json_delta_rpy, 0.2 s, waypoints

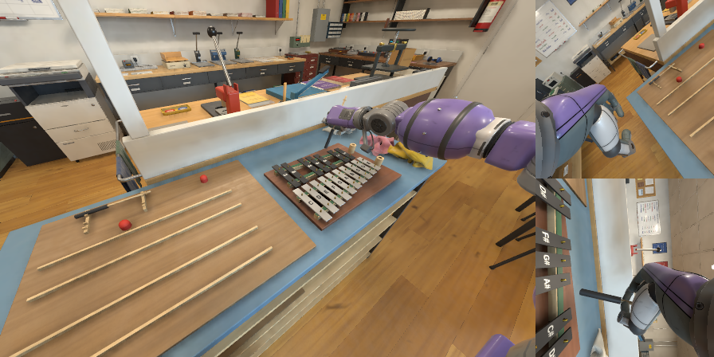R 637 -535 148, 62 -50 -61, 75 61 26, 0, tips 18 37 106, 19 52 107, 6 45 62, -11 43 55. L 400 436 264, 0 0 -100, -100 1 0, 16, tips 17 -25 107, 18 -69 108, 6 -44 74, -10 -41 66. Base. Head -26 40. Camera 173 -38 428, 69 -34 -64, -44 -90 0

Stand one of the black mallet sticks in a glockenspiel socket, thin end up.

{"right": {"position": {"x": -1.6, "y": -30.6, "z": 4.5}, "rotation": {"roll": -3.6, "pitch": -1.7, "yaw": 1.2}, "grip": 0.01, "thumb": {"thumb_x": 1.3, "thumb_y": 6.2, "thumb_z": -3.0}, "index": {"index_x": 1.5, "index_y": -6.0, "index_z": -3.4}, "middle": {"middle_x": 0.0, "middle_y": 0.1, "middle_z": 0.0}, "ring": {"ring_x": 0.5, "ring_y": -0.5, "ring_z": 0.4}}, "left": {"position": {"x": 0.5, "y": 0.2, "z": 0.2}, "rotation": {"roll": 0.1, "pitch": -0.1, "yaw": -0.3}, "thumb": {"thumb_x": 0.1, "thumb_y": -1.4, "thumb_z": 0.6}, "middle": {"middle_x": 0.0, "middle_y": 0.0, "middle_z": 0.1}, "ring": {"ring_x": 0.0, "ring_y": -0.2, "ring_z": -0.1}}, "base": {"forward": -0.1, "left": 0.3, "turn_left": 0.0}, "head": {"pan": 0.1, "tilt": 0.0}}
